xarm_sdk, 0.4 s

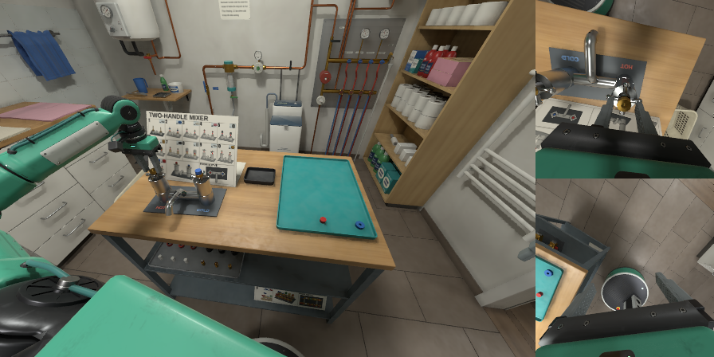R 420 -421 1042, 0 0 -100, -57 -82 0, 110. L 468 597 979, 0 0 -100, -23 97 0, 39. Base. Camera 133 30 1368, 71 26 -65, 35 -94 0
right.set_servo_cartesian([420.2, -420.9, 1042.1, -179.8, 0.0, -34.8])
right.set_gripper_position(850)
left.set_servo_cartesian([468.4, 596.7, 979.0, 179.8, 0.0, -166.7])
left.set_gripper_position(298)
base.move(0.0, 0.0, 0.0)

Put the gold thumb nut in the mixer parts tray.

right.set_servo_cartesian([420.3, -420.7, 1042.2, -179.8, 0.0, -34.8])
left.set_servo_cartesian([468.0, 596.3, 979.2, 179.8, -0.1, -169.3])
left.set_gripper_position(252)
base.move(-0.1, 0.0, 0.0)
